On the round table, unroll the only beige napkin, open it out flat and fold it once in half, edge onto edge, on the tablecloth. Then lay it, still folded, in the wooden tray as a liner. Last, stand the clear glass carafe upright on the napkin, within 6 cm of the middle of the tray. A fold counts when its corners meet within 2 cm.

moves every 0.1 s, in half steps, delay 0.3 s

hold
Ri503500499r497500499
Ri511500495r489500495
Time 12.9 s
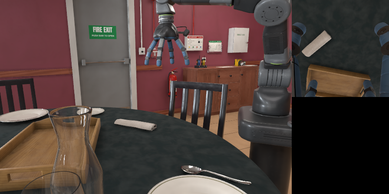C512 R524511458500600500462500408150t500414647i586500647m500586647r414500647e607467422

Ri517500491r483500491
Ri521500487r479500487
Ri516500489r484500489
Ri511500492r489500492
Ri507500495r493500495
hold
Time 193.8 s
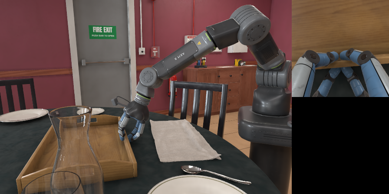C512 R485582433458590493552531580016t500484646i514496646m498516644r485505644e588482422

R538496506
R520498503
hold
hold
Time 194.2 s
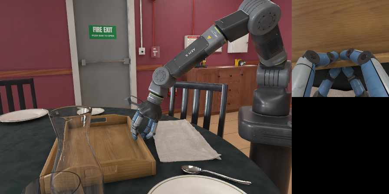C512 R496582435458591493552530580016t500484646i514496646m499516644r485505644e595474423

hold
R497498491
R492498485
R489496478
R488498476t500514492i479504487m501483491r517494491
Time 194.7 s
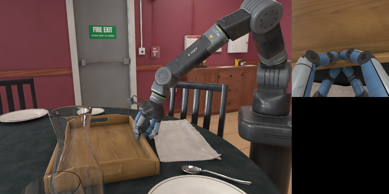C512 R498582435458591493552530580016t500484646i514496646m499516644r485505644e597473423

R491498480
hold
hold
hold
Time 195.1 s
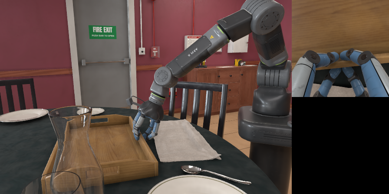C512 R497582433459591493553530580016t500485646i513496646m498517644r485506644e597474422

hold
Rt500507497i490503495m502491496r508497496
Rt500501500i499500500m500499500r501500500
Rt500499500i501500500m500501500r499500500
R497498495t500498500i502500500m500502500r498499500
Rt500497500i502500500m500502500r497499500
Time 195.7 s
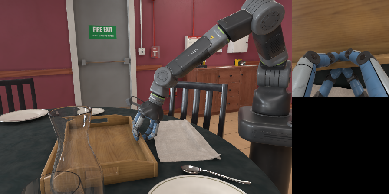C512 R497582432458591493553530580015t500486646i512495645m497517644r486508643e597474421

Rt500497500i503500500m500502500r497499500
Rt500490500i512502501m502510501r488496502
Rt500490501i513504501m504514502r485496503
Ri511504501m503510502r488493503
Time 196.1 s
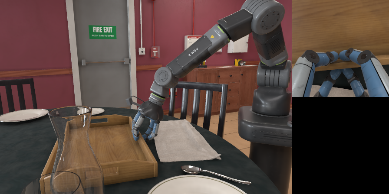C512 R496582432457590493552531580021t500483646i514495645m496520644r483509643e597474422

Rt500496500m502503501r496495501
R502490500m501498500r501496500
R502470500t500499500
R509450493501500496500i501501500m500498500r502499500
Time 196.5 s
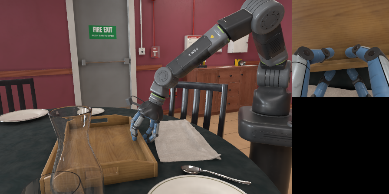C512 R496582432457590492552531580042t500473647i526499646m499531646r470503646e597474422

R519438483501500492500
R532444463503500482500
R544460442504500472500
R554478428506500462500
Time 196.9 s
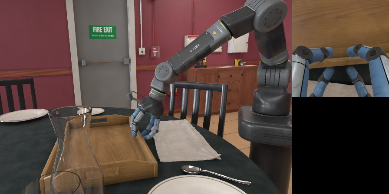C512 R497576431458590492552531580041t500472647i528500647m500529646r472500646e599472422

R559488420507500457500
R561500425509500459500
R555514432508500463500
R548530443505500468500
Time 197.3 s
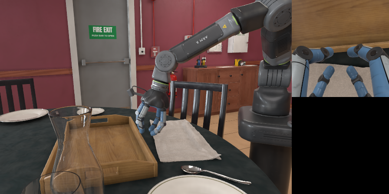C512 R505570421473596495556520580041t500472647i528500647m500528646r472500646e605472417

R535538457504500474500
R523534471503500482500
hold
R505508495
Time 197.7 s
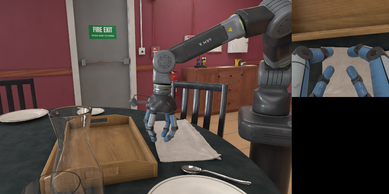C512 R515573410494600499559504581041t500472647i528500647m500528646r472500646e605477412

hold
hold
hold
R506516501498502500500t500495500i505500500m500505500r495500500
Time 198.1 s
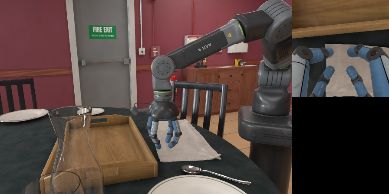C512 R518576408500600500559500581041t500472647i528500647m500528646r472500646e603481410

R512532504500506500500
R514542504500506500500
R510542502e500518488
R504536501
R502530500
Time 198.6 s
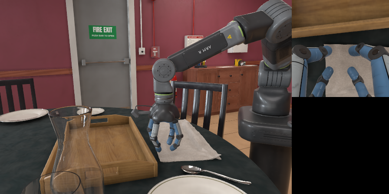C512 R519579408500600500560500580049t500467647i532500647m500532646r468500646e603481410

R500520500
hold
hold
hold
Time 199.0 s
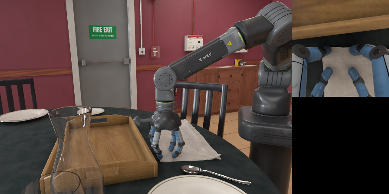C512 R520585408500600500561500579050t500467647i533500647m500533646r467500646e602484408

Rt500503500i497500500m500498500r502500500
Rt500505500i495500500m500496500r504500500
Rt500505500
Rt500505500i495500500m500496500r504500500
Rt500505500i495500500m500496500r504500500
Rt500505500i495500500m500496500r504500500
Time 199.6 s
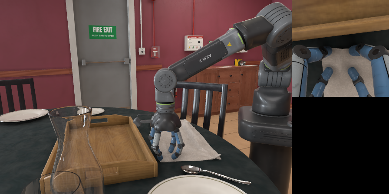C512 R520586408500600500561500579046t500469647i531500646m500532646r469500646e602484408

Rt500505500i495500500m500496500r504500500
Rt500505500i495500500m500496500r504500500
Rt500505500i495500500m500495500r504500500
Rt500505500i495500500m500495500r504500500
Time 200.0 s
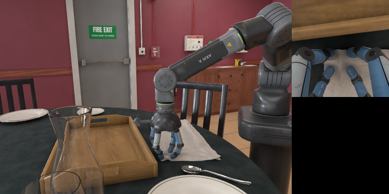C512 R520586408500600500561500579036t500476647i525500647m500527646r473500646e602484408

Rt500505500i495500500m500495500r504500500
Rt500505500i495500500m500495500r504500500
Rt500505500i495500500m500495500r504500500
Rt500505500i495500500m500495500r505500500
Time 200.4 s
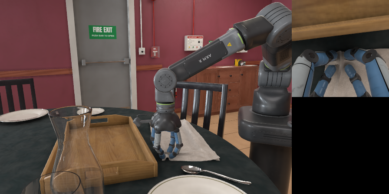C512 R520586408500600500561500579025t500482647i520500647m500523647r477500646e602484408

Rt500506500i494500500m500495500r505500500
Rt500506500i494500500m500494500r506500500
Rt500506499i493500499m500494499r506500499
Rt500507499i497500499m501493499r507500499
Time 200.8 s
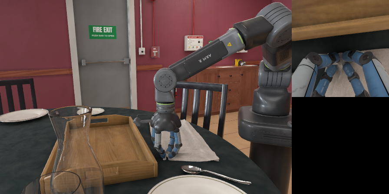C512 R520586408500600500561500579014t500488647i515500647m500518647r481500647e602484408

Rt500502499m501492499r507500500
Rm501494498r507500499
Rt500505498i495499498m501495498r504500498
Rt500514493i483500491m501484491r516500491
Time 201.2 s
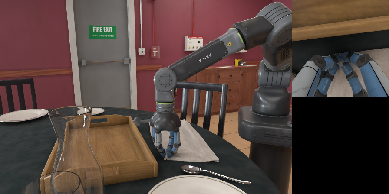C512 R519586408500600500561500579008t500491648i513501648m499515648r485500647e602484408

Rt500521488i472500483m501473483r526500483
Rt500525483i466499476m501467476r533499477
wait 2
R500488500m501468477
R498470500
R492452497
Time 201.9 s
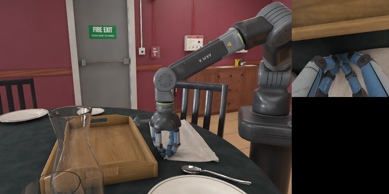C512 R520586408500600500561500579003t500493648i512502647m499512647r487501647e602484408

R487440494
R479434493
R471430491
R457432489
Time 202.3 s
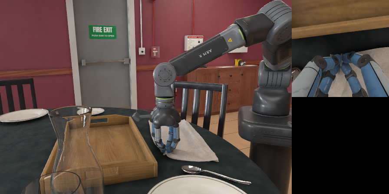C512 R519580408500600500561500579003t500493647i512503647m499512647r487501647e603482409

R448438484
R438454482
R432466479
R432478479
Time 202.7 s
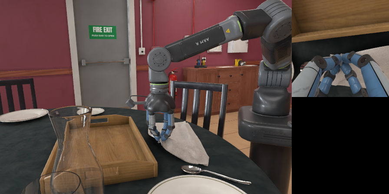C512 R513569406500600500561500579003t500493647i512503647m499512647r487501647e602480411

R440484480
R459492487
hold
hold
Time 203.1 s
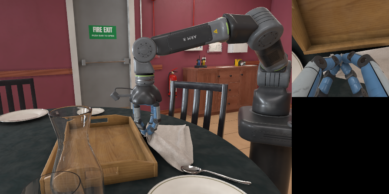C512 R502563402500600500561500579003t500493647i512503647m499512647r487501647e593486414

hold
hold
R480508499
R460518500
R443530501
